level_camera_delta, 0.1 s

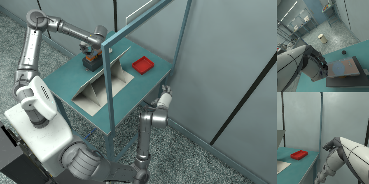R 165 1055 770, -21 70 68, 61 -45 65, 104, tips 9 -10 133, 25 112 135, 7 113 135, -11 113 131. L -286 1080 1129, -1 100 0, 95 1 -30, 18, tips 16 -32 134, 26 -67 135, 6 -65 135, -11 -47 60. Base. Camera 1220, 4 80 60, 100 -5 0

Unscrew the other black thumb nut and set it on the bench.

R500500500t500500500i500500500r500500500 L498481502500506499485t499486496i499509497m500507497r500501500 B500500500
